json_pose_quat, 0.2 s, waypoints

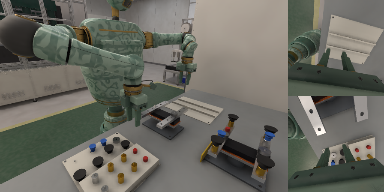R 402 -191 93, 0 1 -100, 100 -9 0, 41. L 367 271 150, 0 0 -100, 100 1 0, 37. Base. Camera 754 -508 393, -63 67 -38, 72 69 2
{"right": {"position": [0.402, -0.191, 0.093], "rotation": [0.003, -0.738, -0.674, -0.003], "gripper": 0.041}, "left": {"position": [0.367, 0.271, 0.150], "rotation": [0.002, -0.705, -0.709, -0.001], "gripper": 0.037}, "base": [0.000, 0.000, 0.000]}

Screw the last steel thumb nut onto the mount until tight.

{"right": {"position": [0.391, -0.211, 0.081], "rotation": [0.000, -0.564, -0.826, -0.003]}}
